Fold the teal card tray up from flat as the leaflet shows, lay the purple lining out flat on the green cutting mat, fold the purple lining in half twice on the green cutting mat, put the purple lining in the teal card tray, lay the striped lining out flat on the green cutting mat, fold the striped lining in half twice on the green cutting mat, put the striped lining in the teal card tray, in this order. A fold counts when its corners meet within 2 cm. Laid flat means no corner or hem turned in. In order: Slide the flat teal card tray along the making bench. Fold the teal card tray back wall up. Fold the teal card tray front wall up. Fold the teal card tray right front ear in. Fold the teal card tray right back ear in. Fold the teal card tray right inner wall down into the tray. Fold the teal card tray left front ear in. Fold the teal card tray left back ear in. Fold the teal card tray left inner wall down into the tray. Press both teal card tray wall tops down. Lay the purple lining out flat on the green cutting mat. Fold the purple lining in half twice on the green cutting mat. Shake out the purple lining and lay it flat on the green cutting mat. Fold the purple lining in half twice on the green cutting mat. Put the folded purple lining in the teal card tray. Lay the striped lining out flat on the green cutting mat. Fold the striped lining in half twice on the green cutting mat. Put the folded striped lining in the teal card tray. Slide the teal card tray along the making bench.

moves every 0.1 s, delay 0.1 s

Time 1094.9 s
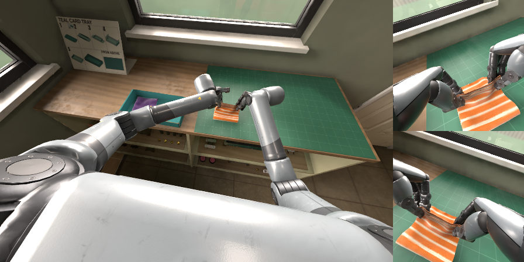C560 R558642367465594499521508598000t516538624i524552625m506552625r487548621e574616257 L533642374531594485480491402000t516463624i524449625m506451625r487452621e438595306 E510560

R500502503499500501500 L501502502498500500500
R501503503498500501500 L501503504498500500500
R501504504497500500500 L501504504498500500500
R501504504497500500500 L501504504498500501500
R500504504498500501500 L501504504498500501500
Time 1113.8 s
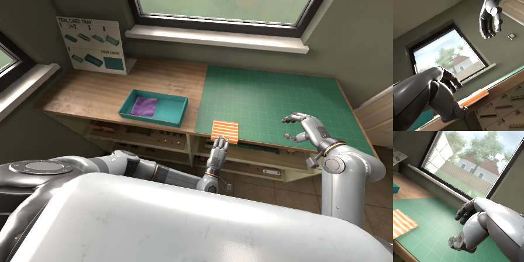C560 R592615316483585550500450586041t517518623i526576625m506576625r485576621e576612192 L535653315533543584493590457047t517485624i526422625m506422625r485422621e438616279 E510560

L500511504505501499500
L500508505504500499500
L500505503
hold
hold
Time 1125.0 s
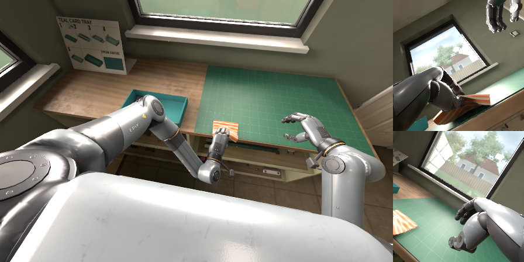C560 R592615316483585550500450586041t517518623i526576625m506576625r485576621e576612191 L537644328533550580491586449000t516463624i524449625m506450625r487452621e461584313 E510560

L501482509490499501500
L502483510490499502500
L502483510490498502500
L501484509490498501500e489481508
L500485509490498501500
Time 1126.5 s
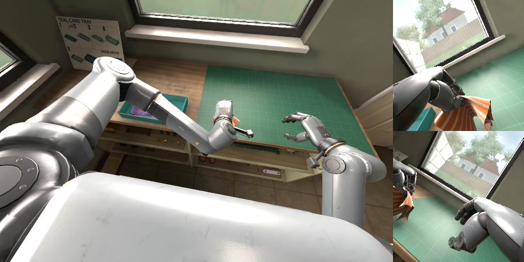C560 R592615316483585550500450586041t517518623i526576625m506576625r485576621e576612192 L536622343519587545501546411000t516463624i524449625m506450625r487452621e445562323 E510560

L494494508492493500500e496494500
L494495508493492499500
L494495508494491498500
L492497507495491499500
L492496507495491499500
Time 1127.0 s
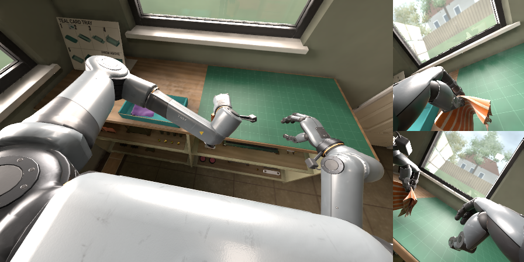C560 R592616316483585550500450586041t517518623i526576625m506576625r485576621e576612191 L532620347516593534515532406000t516463624i524449625m506450625r487452621e442561323 E510560

L492496507494491498500
L492497507494491498500
L492497507495491499500
L492497507495492499500e498498501
L493497507494492498500
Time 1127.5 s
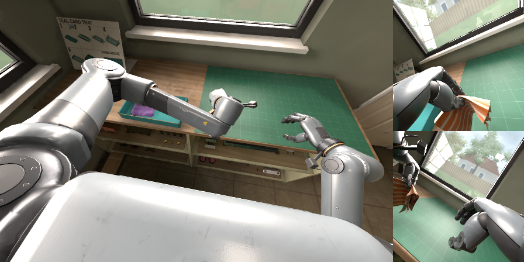C560 R592616316483585550500450586041t517518623i526576625m506576625r485576621e576612191 L528619350513595527531522407000t516463624i524449625m506450625r487452621e440562322 E510560

L492497507494491498500
L491496507495491499500
L491497507495491499500
L491498507495491498500
L490498506495491498500
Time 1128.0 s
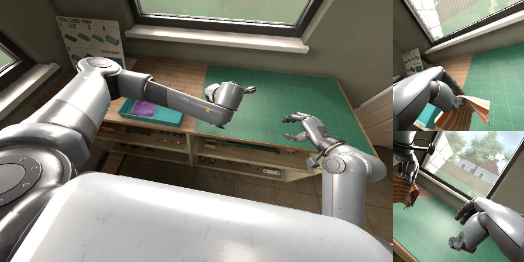C560 R592615316483585550500450586041t517518623i526576625m506576625r485576621e576612192 L524616354512597519546511412000t515463624i524449625m506450625r487452621e439561322 E510560

L489499505496490498500
L489499505497490497500
L489500506497490497500e495500499
L489500506497490498500
L489500505497490498500
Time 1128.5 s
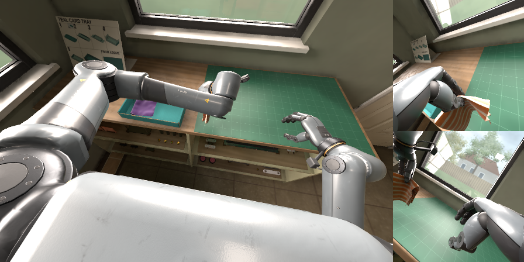C560 R592615316483585550500450586041t517518623i526576625m506576625r485576621e576612192 L518616357514598514562502422000t515463624i524449625m506450625r487452621e436562322 E510560

L488501504497490497500
L488500505497491497500
L487500505497491497500
L487501505497490497500
L487501505497490498500
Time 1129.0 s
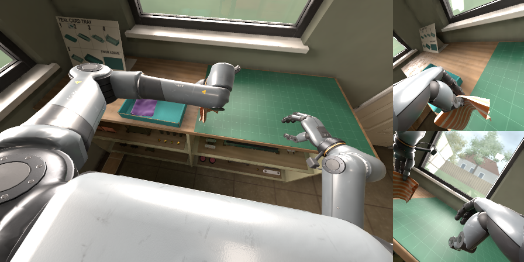C560 R592615316483585550500450586041t517518623i526576625m506576625r485576621e576612192 L512616359517598511575494434000t515463624i524449625m506450625r487452621e433564320 E510560

L487501505497490498500
L487502504498490497500
L486503504498490497500e492500498
L486503503498490497500
L486502503499490497500
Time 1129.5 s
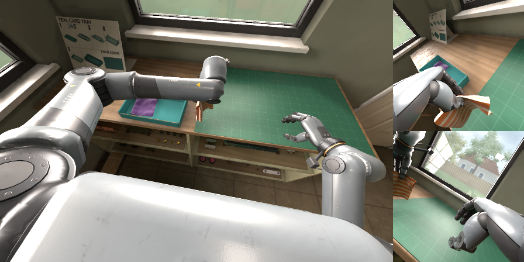C560 R592615316483585550500450586041t517518623i526576625m506576625r485576621e576612192 L505617362521597510586487450000t515463624i524449625m506450625r487452621e429565319 E510560

L486503503499490498500
L487503503499491498500
L488503503499492498500
L490502502499493498500
L491503501499495499500
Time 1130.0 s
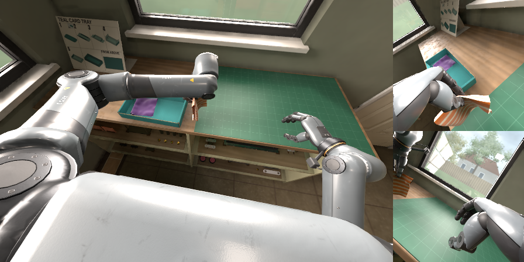C560 R592615316483585550500450586041t517518623i526576625m506576625r485576621e576612192 L498618364523597512592482466000t515463624i524449625m506450625r487452621e425567317 E510560

L494502501
L498500501500499500500
L500499500
hold
hold
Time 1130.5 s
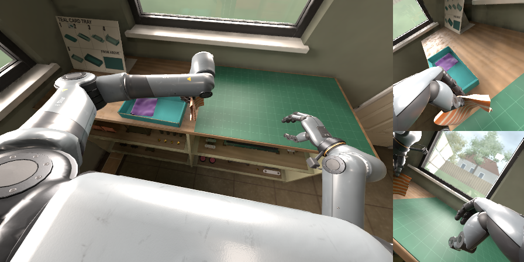C560 R592615316483585550500450586041t517518623i526576625m506576625r485576621e576612192 L495619364524596512594481471000t515463624i524449625m506450625r487452621e424567317 E510560

hold
hold
hold
hold
hold
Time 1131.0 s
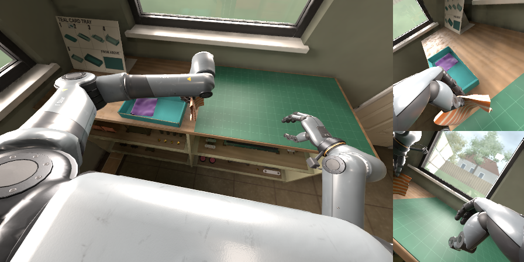C560 R592615316483585550500450586041t517518623i526576625m506576625r485576621e576612192 L495619364524596512594481471000t515463624i524449625m506450625r487452621e424567317 E510560

hold
hold
hold
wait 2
L497501500
L494503501500499499500
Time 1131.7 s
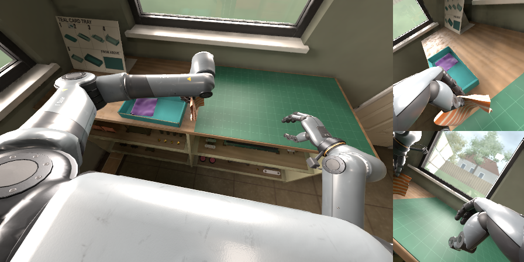C560 R592615316483585550500450586041t517518623i526576625m506576625r485576621e576612192 L495619364524596512594481471000t515463624i524449625m506450625r487452621e424567317 E510560

L493504501500498499500
L492504501500497499500
L490505501500497499500
L489506501500497499500
L488506501499497499500
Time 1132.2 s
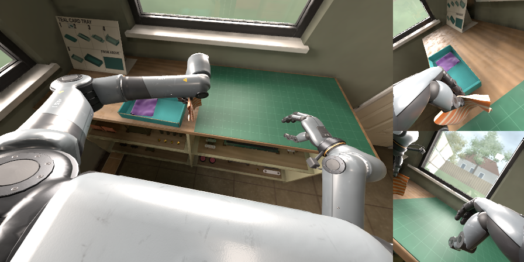C560 R592615316483585550500450586041t517518623i526576625m506576625r485576621e576612192 L491621365525596513594479474000t515463624i524449625m506450625r487452621e421568315 E510560

L487506502499497499500e491498496
L487507502500497499500
L488507501500497499500
L489507501
L489507502500498499500
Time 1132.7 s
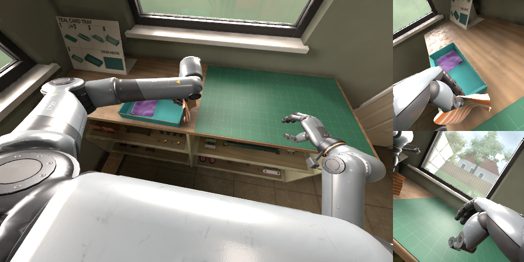C560 R592615316483585550500450586041t517518623i526576625m506576625r485576621e576612191 L484626366526596514595477480000t515463624i524449625m506450625r487452621e415569312 E510560

L489508502
L489509502
L489509501
L489509501
L489509502
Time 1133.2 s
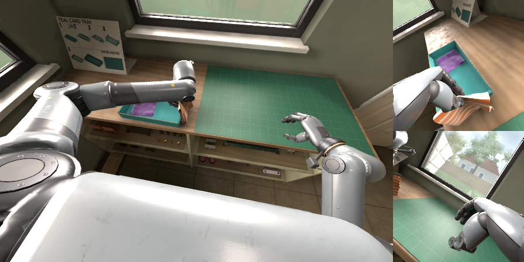C560 R592615316483585550500450586041t517518623i526576625m506576625r485576621e576612191 L478630367526595514595476482000t515463624i524449625m506450625r487452621e412570310 E510560

L489509502500499499500
L489508502
L489507502
L489508501
L489509501
